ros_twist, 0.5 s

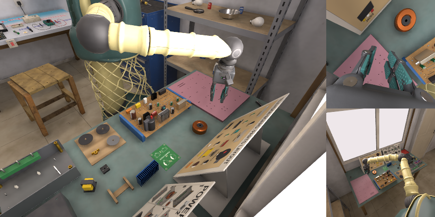R 739 -491 116, -1 0 -100, -100 3 1, 34. Base. Camera 644 -1177 629, -18 71 -68, 97 24 0

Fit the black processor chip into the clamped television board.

twist: {linear: {x: 0.194, y: 0.111, z: 0.005}, angular: {x: -0.01, y: -0.01, z: 0.47}}
gripper: {position: 0.029}
cmd_vel: {linear: {x: 0.000, y: 0.000}, angular: {z: 0.000}}
